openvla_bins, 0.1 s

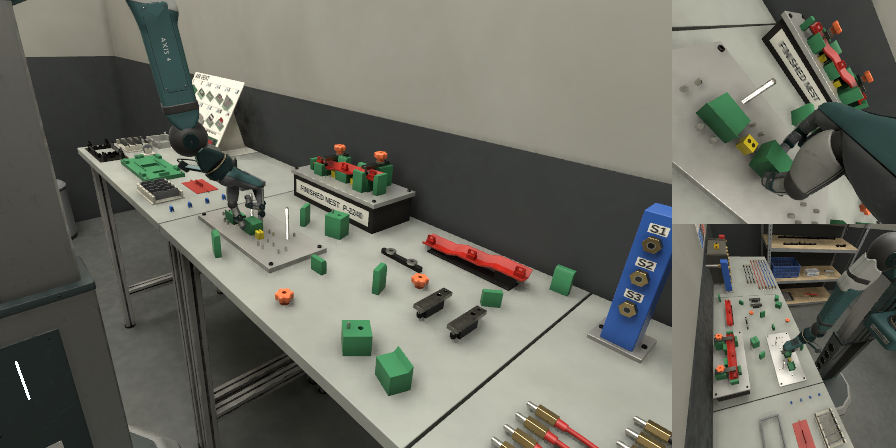R -198 -8 1004, 11 96 27, 76 -26 59, 17, tips 16 24 124, 15 68 125, 7 45 63. Base. Camera 445, 3 -91 -42

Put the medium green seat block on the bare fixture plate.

129 129 128 128 128 128 5 128 128 128 128 128 128 128 128 128 128 128 128
